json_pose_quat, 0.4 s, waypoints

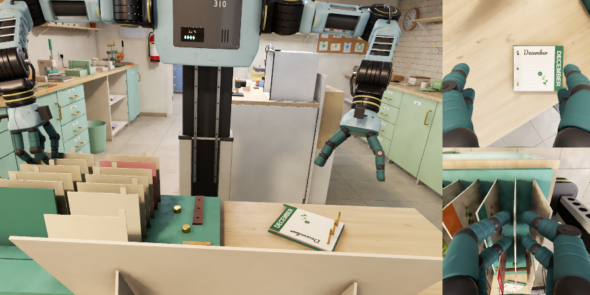R 381 -375 156, -4 18 -98, -100 0 5, 13, tips 19 -14 131, 19 15 131, -19 15 131, -19 -14 131. L 426 347 180, 36 -23 -91, -54 -84 0, 112, tips 18 66 131, 19 -66 131, -19 -66 131, -19 66 131. Base. Camera 1062 40 441, -94 2 -33, 0 100 4
{"right": {"position": [0.381, -0.375, 0.156], "rotation": [0.047, -0.703, 0.705, 0.079], "gripper": 0.013, "thumb": [0.019, -0.014, 0.131], "index": [0.019, 0.015, 0.131], "middle": [-0.019, 0.015, 0.131], "ring": [-0.019, -0.014, 0.131]}, "left": {"position": [0.426, 0.347, 0.180], "rotation": [0.061, 0.936, -0.277, 0.208], "gripper": 0.112, "thumb": [0.018, 0.066, 0.131], "index": [0.019, -0.066, 0.131], "middle": [-0.019, -0.066, 0.131], "ring": [-0.019, 0.066, 0.131]}, "base": [0.000, 0.000, 0.000]}

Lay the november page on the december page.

{"right": {"position": [0.380, -0.374, 0.154], "rotation": [0.047, -0.703, 0.705, 0.078], "gripper": 0.006, "thumb": [0.019, -0.009, 0.131], "index": [0.019, 0.010, 0.131], "middle": [-0.019, 0.010, 0.131], "ring": [-0.019, -0.010, 0.131]}, "left": {"rotation": [0.062, 0.936, -0.276, 0.208], "thumb": [0.018, 0.066, 0.132]}}
